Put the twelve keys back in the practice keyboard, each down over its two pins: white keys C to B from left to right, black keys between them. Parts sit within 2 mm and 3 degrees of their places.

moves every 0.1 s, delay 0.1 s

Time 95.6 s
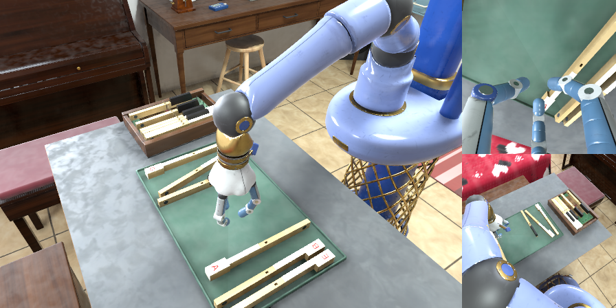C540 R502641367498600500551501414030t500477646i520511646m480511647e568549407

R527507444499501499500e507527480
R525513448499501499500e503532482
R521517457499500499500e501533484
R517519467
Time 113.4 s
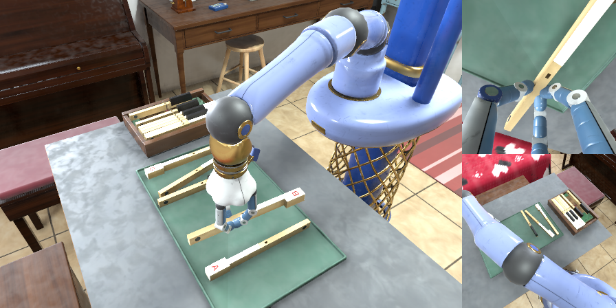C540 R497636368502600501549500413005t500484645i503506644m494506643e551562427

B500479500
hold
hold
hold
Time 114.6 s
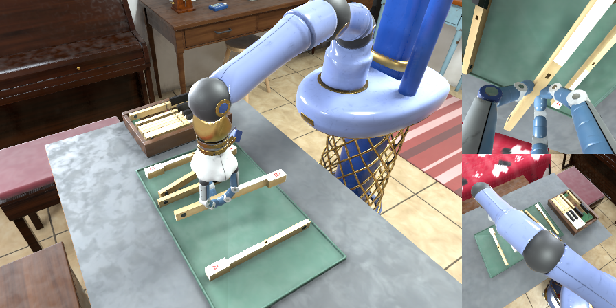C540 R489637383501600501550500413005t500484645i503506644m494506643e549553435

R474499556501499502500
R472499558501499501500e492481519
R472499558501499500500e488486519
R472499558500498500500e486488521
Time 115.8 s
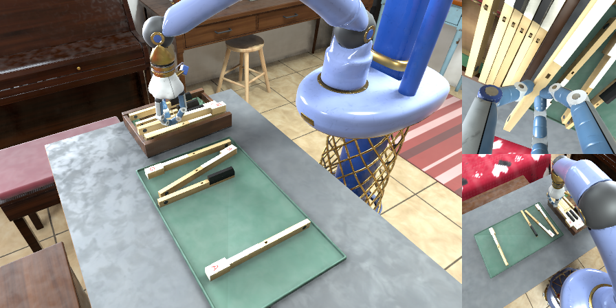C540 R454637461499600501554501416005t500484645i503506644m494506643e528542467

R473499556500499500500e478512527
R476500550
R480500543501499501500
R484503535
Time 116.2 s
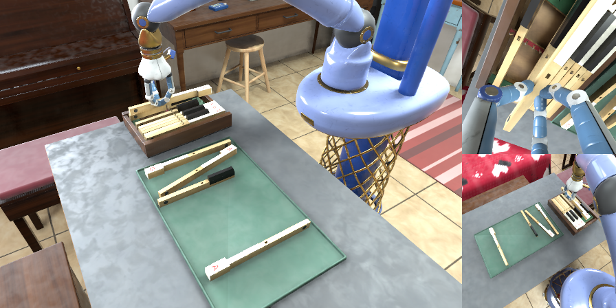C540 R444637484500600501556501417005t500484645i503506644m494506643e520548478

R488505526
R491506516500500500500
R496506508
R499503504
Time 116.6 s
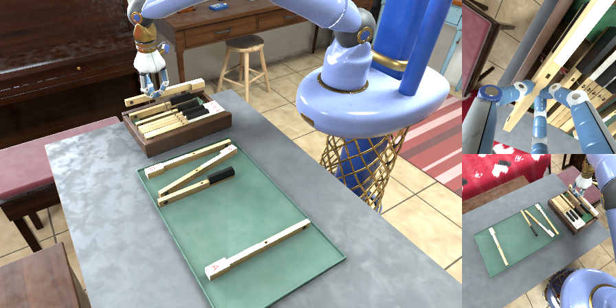C540 R439639494500600501556501417005t500484645i503506644m494506643e516552483

hold
hold
hold
R499501500
R499503501499500499500
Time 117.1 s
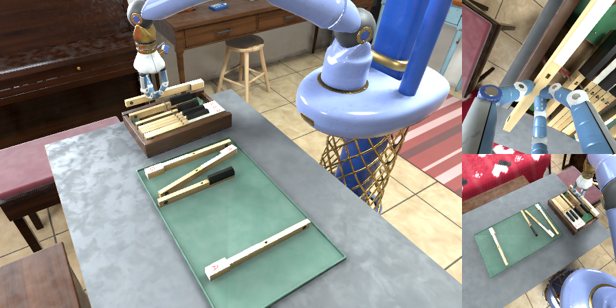C540 R439640495499600502556502417005t500484645i503506644m494506643e516552484

R499504502
R499505502499500499500
R500505500
R500505500
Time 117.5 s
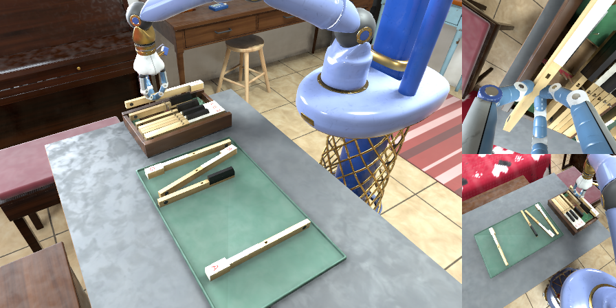C540 R438642496501600500557500417005t500484645i503506644m494506643e515554485

R500505499
R500505500
R500504500500500501500
R501503500499500502500
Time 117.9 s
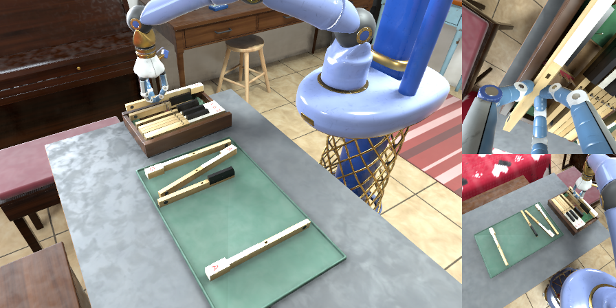C540 R438644496501600500557500417005t500484645i503506644m494506643e515555485

R501502500498500503500
R501502500498500503500
R501502501498500503500
R501502501498499503500
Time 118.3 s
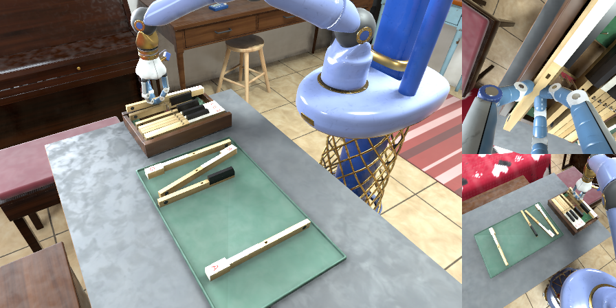C540 R439645496496600498557500418005t500484645i503506644m494506643e516552485

R501502500
hold
hold
hold
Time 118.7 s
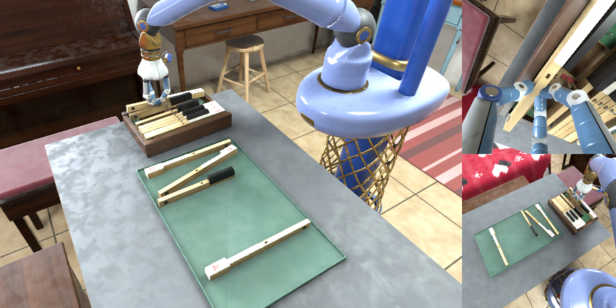C540 R439646496494600496557500418005t500484645i503506644m494506643e516551486

hold
Rt500525485i474481475m525483478
Rt500510495i489492492m511493493
Rt500499500i500500501m500500501
Rt500499500i501501500m499501500
Rt500499499i501501499m499501499
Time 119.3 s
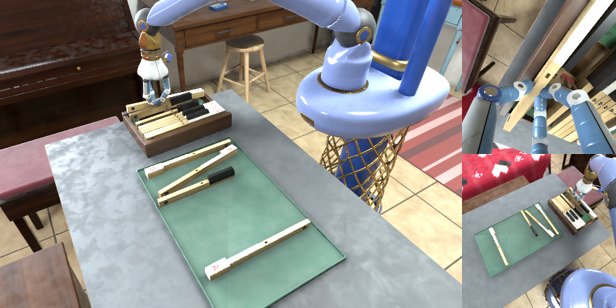C540 R439646496494600496557500418009t500482646i505507645m492507644e516551486

Rt500499499i501501499m499501499
Rt500497499i503501499m497501499
Rt500497500m498501500
Rt500498501i509503501m494502502
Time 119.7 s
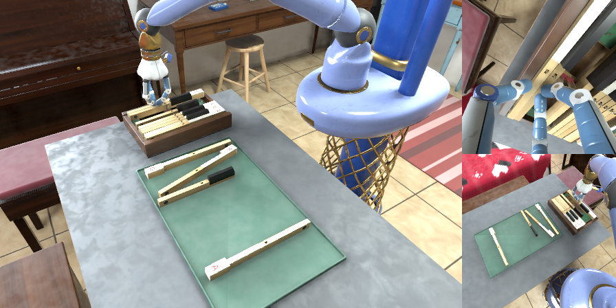C540 R439646496494600496557500418013t500479645i507508644m490508643e516551486

Ri510503502m493502502
R500499500t500499501i510503502m493503502
R500494500m495502502
R501487498i504501501
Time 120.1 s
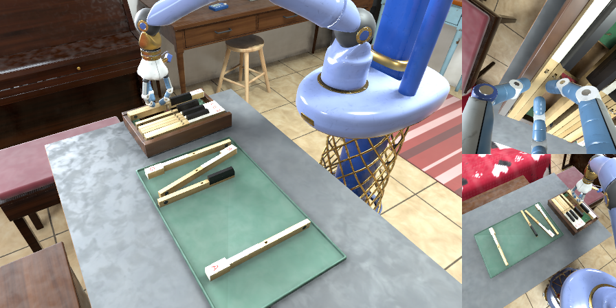C540 R439646496494600496557500418026t500478646i517511646m483511645e516551486

R506482486i502500501m498501501
R512480473e514484482
R518486459m499500500
R522496449500501499500
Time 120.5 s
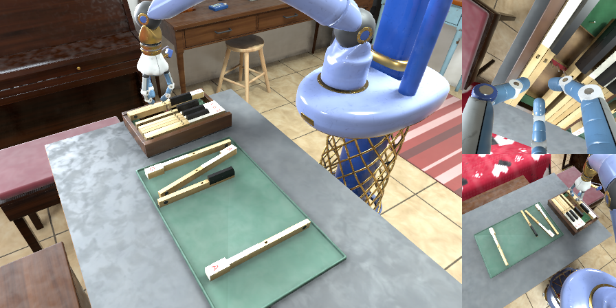C540 R442638487494600496557500418029t500477646i520512647m481512647e522544479

R523502444501502499500
R523503444501502499500
R523502443501502498500e517499470
R523502444501502498500e516502470
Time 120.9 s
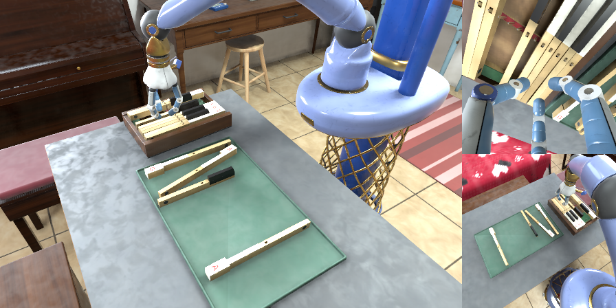C540 R452639462495600497555501416030t500477646i520512647m480511646e530541466

R523503444501502498500e516503472
R524503444500502498500e515505473
R524504444500502498500
R523505444501502498500
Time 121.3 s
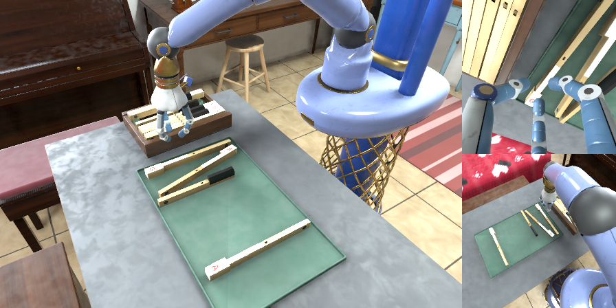C540 R462640437498600499552500415030t500477646i520512647m480511646e536543453

R522511448501502499500
R520517453500502499500
R516519462
R512519472500501499500
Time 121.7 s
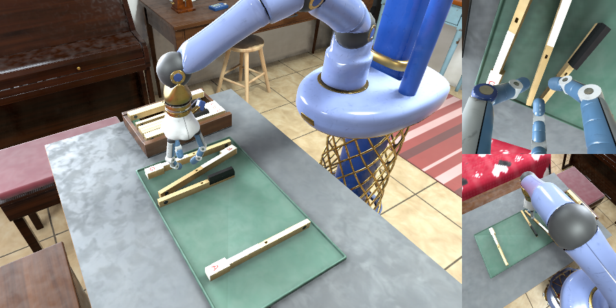C540 R471646415500600500550500413030t500477646i520512647m480511646e539551444

R508515482
R504510489
R502504495
hold
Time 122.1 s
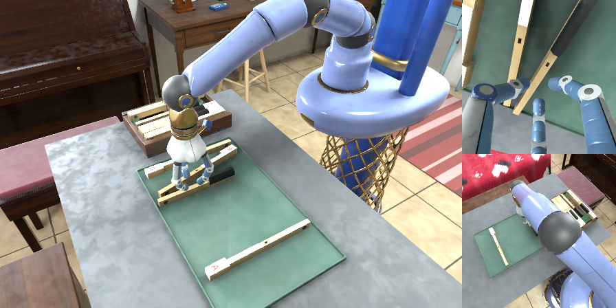C540 R474651408500600501549500413030t500477646i520512647m480511646e540555441

hold
hold
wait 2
R499500501
hold
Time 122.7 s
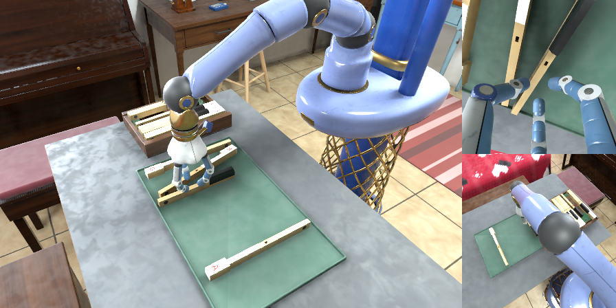C540 R474651408500600500549500413030t500477646i520512647m480511646e539555442

hold
hold
R500505500
R501510501
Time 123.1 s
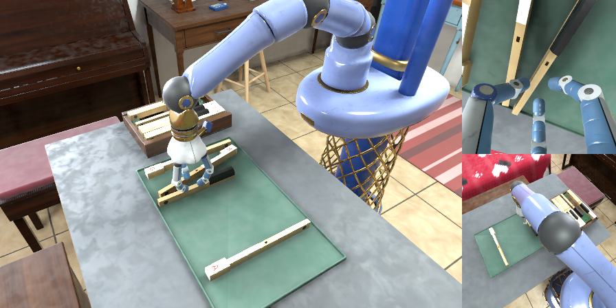C540 R474652408500600500549500413030t500477646i520512647m480511646e539555441

R501513501
R500513500e501507497
R499510500e502506497
R500507500
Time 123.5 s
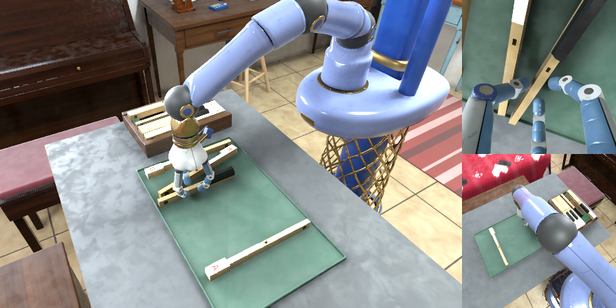C540 R474658408500600500549500413030t500477646i520512647m480511646e539558440

hold
hold
R500500500t500502500i497498500m502499500
Rt500504500i495497500m504498500
Rt500504500
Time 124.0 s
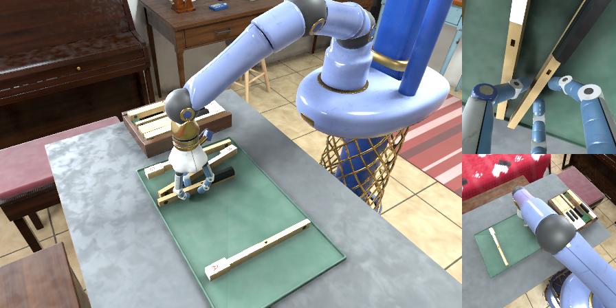C540 R474659408500600500549500413027t500478646i519511647m481511646e539559440

Rt500504500i495497499m504497500
Rt500504500i495497499m504497500
Rt500504500m504497500
Rt500499500i501500500m505497500
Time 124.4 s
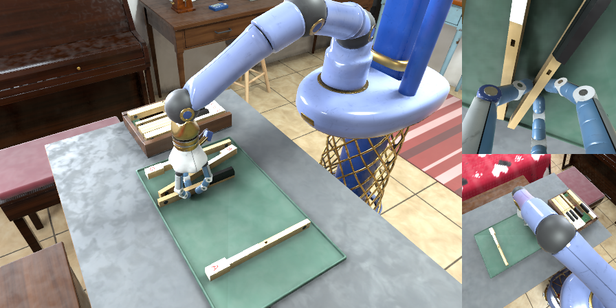C540 R474659408500600500549500413017t500482647i513508646m486508647e539559440

Rm505497500
Rm505496499
Rt500501500i500499500m501499499
Rt500515494i484491491m515490490
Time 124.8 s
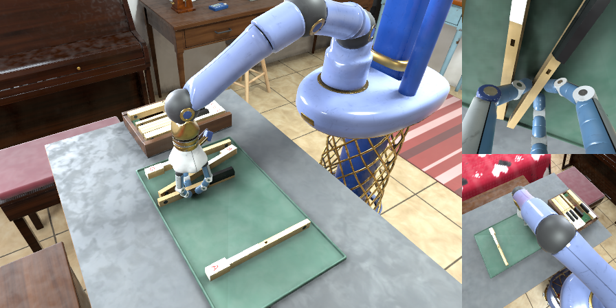C540 R474659408500600500549500413016t500480647i514508646m490507647e539559440

Rt500527485i470483478m528483476
R500499500t500534477i465479467m535478465
R500497500t500532478i470481470
R500493500i470480470
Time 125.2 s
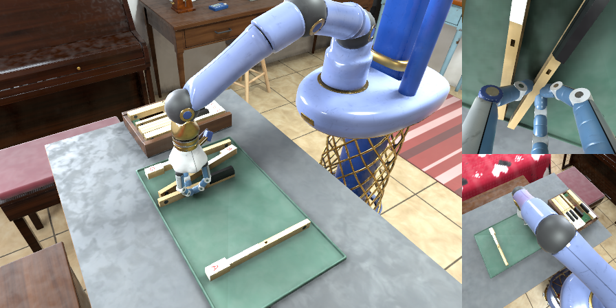C540 R474659408500600500549500413005t500484646i506506643m496506644e539559440

R500488500
R500483500
R500476500500500501500
R500470500
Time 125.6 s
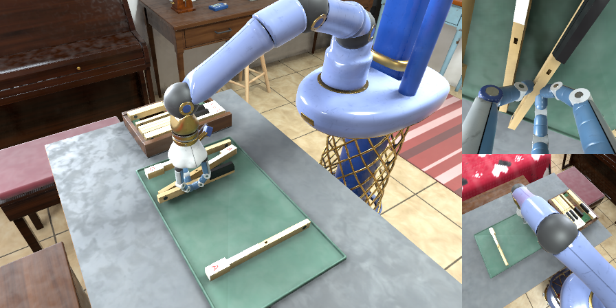C540 R474653408500600500549500413005t500484646i506506643m496506644e540554441

R501468501
R500468501
R500475500
R500484500
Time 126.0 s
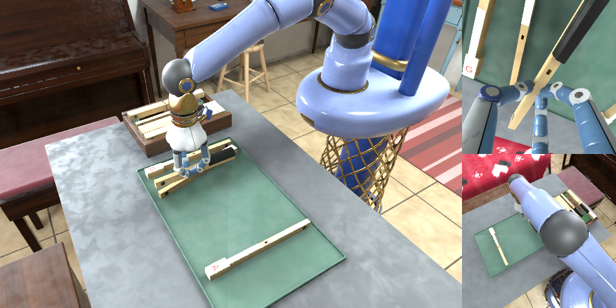C540 R474639408499600500549500413005t500484646i506506643m496506644e542548444

R500493500
R500498500
hold
hold
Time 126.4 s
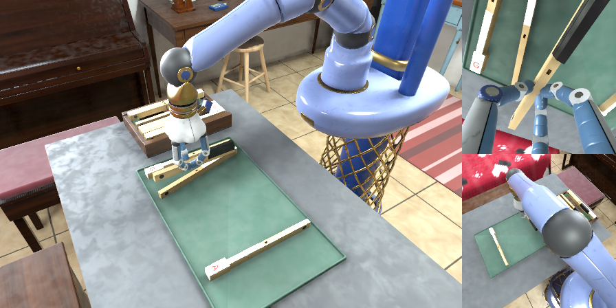C540 R474636408499600500549500413005t500484646i506506643m496506644e543547444

R498499506
R494499514
R488499527500499501500e497494507
R484500538501499501500
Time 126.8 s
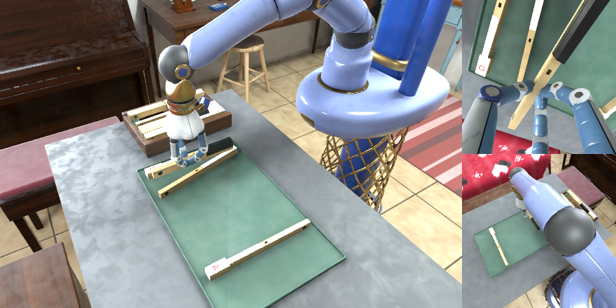C540 R471636415499600500550501413005t500484646i506506643m496506644e542546446

R481500547
R478499554501500501500
R476499556
R477499557500499500500
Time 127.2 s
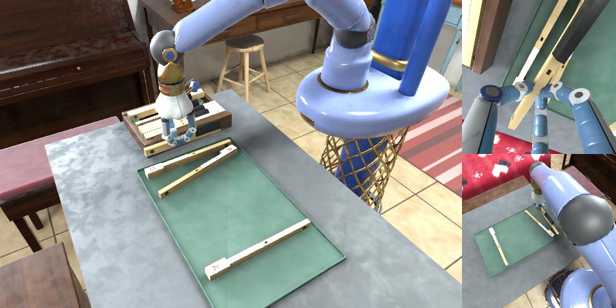C540 R462636437498600501550502413005t500484645i505506643m496506644e536542455

R476499558500499500500e484499522
R476498557
R477499556
R478500554501499500500
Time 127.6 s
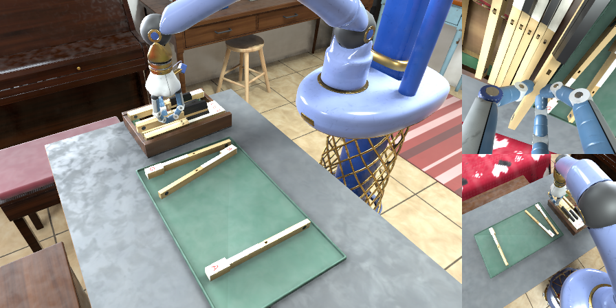C540 R452636463498600501551502414005t500484645i505506643m496506644e529542466

R480501549
R482501542
R486503533500500501500
R490506524
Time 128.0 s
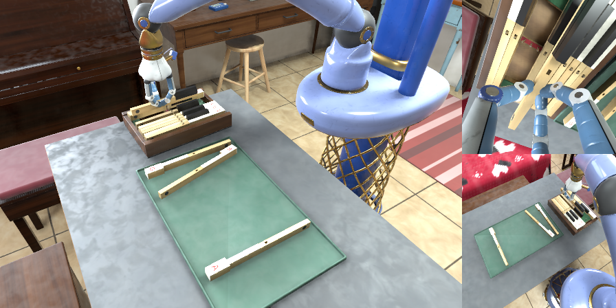C540 R445637482498600501551502414005t500484645i505506643m496506644e522546476

R494507514
R496506508e496506501
R498503504e498504498
hold
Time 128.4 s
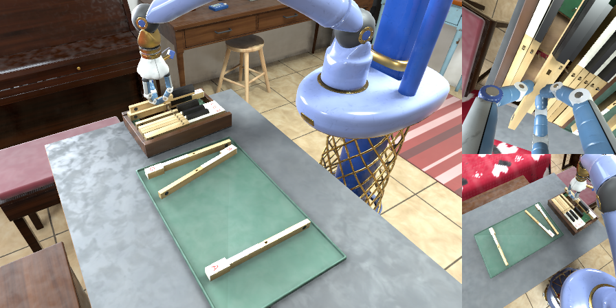C540 R443639486498600501551502414005t500484645i505506643m496506644e520548477

hold
hold
R500500500
R501502500499500500500
R501504500
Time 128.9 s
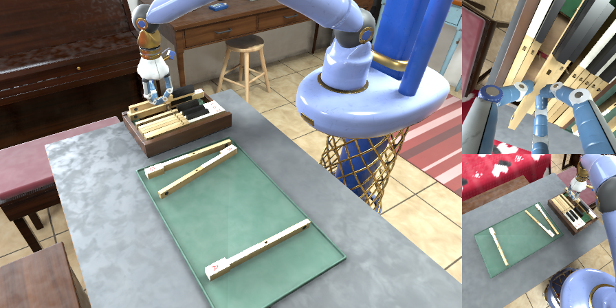C540 R443640486498600501551502414005t500484645i505506643m496506644e520548478

R500504501
R500505500
R500505500
R500505500
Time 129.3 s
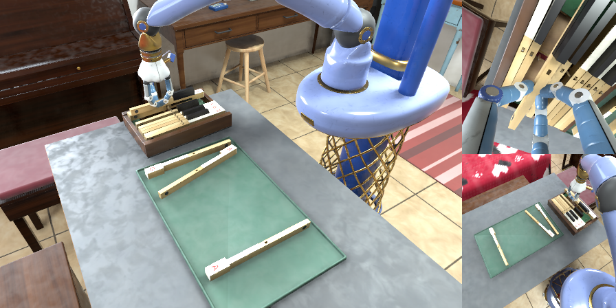C540 R443642486498600500551502414005t500484645i505506643m496506644e519549478

R500505500
R501504500
R501503500499500501500
R501503500498500502500
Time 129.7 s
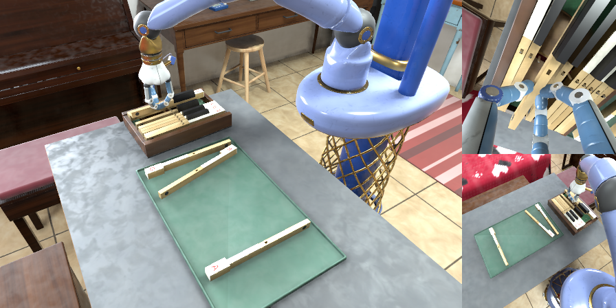C540 R443644486497600500551501414005t500484645i505506643m496506644e519549478

R501503501498500502500
R500502501498500503500m531478467
R501502501
R501502501499500502500
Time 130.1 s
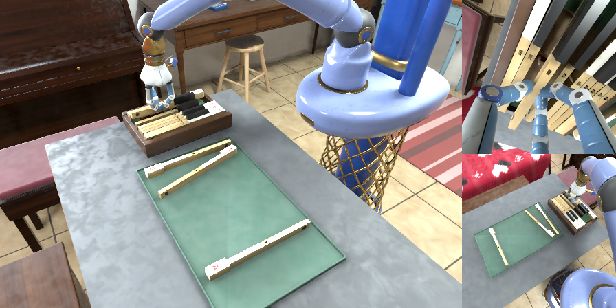C540 R443646486494600497551501414005t500484645i505506643m496506644e520548479

R501502500499500502500
R501501500499500502500
hold
hold
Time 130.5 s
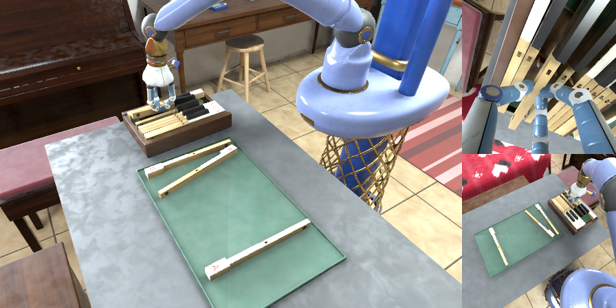C540 R443647486491600496551501414005t500484645i505506643m496506644e521546479

R500500500t500524486i477484480m525482477
Rt500509496i491494494m510493494
Rt500499500i500500501m499500500
Rt500499500i501501500m499501500
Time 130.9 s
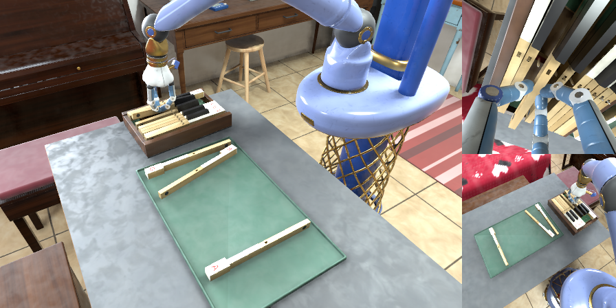C540 R443647486491600496551501414007t500483646i506507644m495507645e521547479

Rt500499499i501501499m499501499
Rt500499499i501501499m499501499
Rt500496499i505502500m495502500
Rt500495500i508503502m490503501
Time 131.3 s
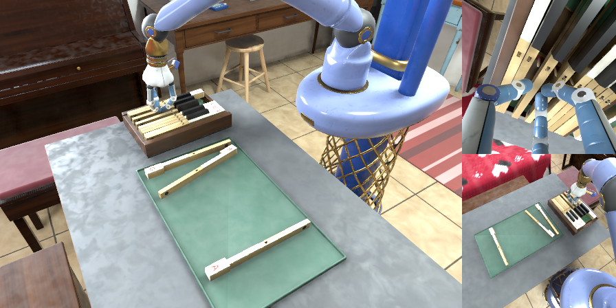C540 R443647486491600496551501414013t500480645i509508643m492508644e521546479

Rt500498501i509502503m490503502
Rm492502502
R500498500t500500501i505501502m495501501
R500493499i504502501
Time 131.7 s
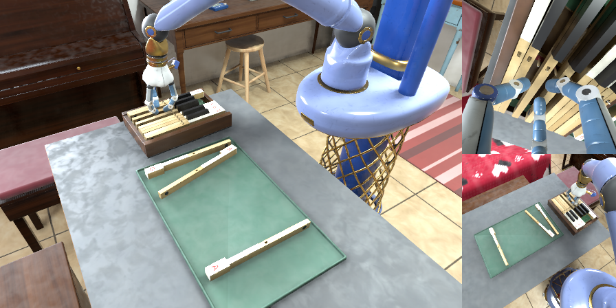C540 R443646486491600496551501414026t500478646i517510646m482511646e521546479

R501487496
R507482484
R514481469500499500500m499500500
R521489454500497499500
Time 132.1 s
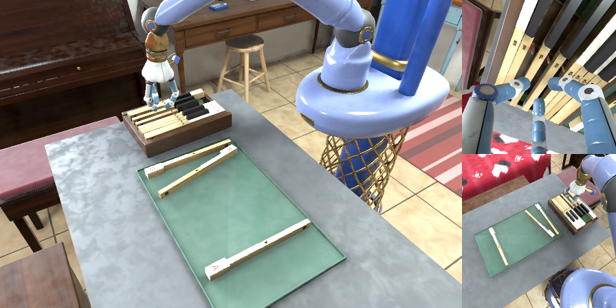C540 R446639479491599496552501415029t500477647i520512647m481511646e525541476

R525499445501496498500e518494471
R526503441501495497500e517499468
R526503441501495497500
R526504442502495497500
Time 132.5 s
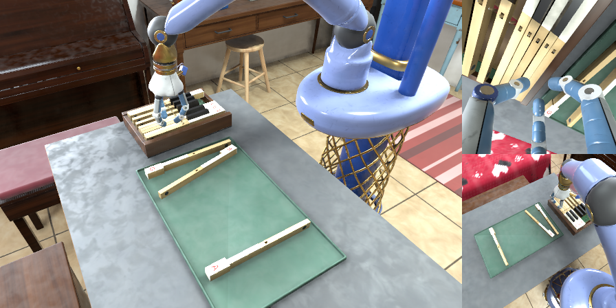C540 R457640454494600497558501418030t500477647i520512647m480511646e533540463

R525507443502494497500
R524512445501494497500
R522517450501495497500
R517519460501496498500e506517478
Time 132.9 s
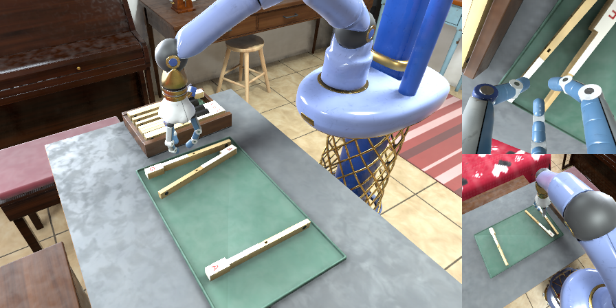C540 R467645430499600500564500423030t500477647i520512647m480511646e537544452

R513518470501497499500
R509514482500498500500
R505509490
hold
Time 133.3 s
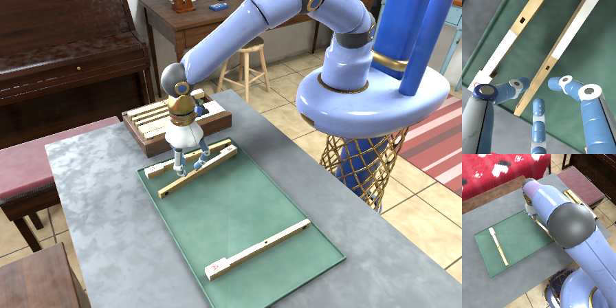C540 R471651420500600500567501425030t500477647i520512647m480511646e538549447

R501501498
R500500500
hold
R500500500
R500505500500500499500
